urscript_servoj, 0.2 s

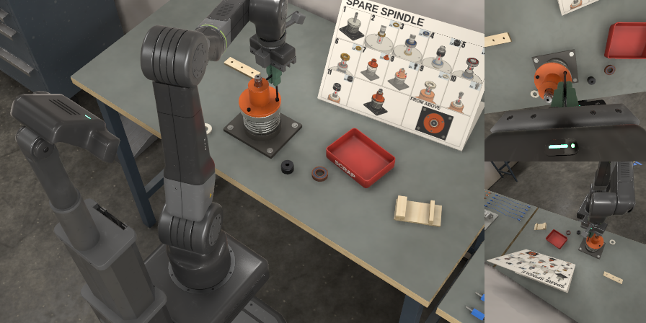R joints -21 19 86 0 75 -154, 482 89 202, 0 0 -100, -9 -100 0, 4. Torso joints 421. Base. Camera -405 -671 1349, 43 45 -78, 64 -77 -9
servoj([-0.3590, 0.3249, 1.5022, -0.0023, 1.3129, -2.6942])
rq_move(245)
set_torso([0.421])
set_base([0.000, 0.000, 0.0000])

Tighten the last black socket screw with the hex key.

servoj([-0.3602, 0.3298, 1.5122, -0.0025, 1.2989, -2.6493])
rq_move(255)
set_base([0.000, 0.000, 0.0003])
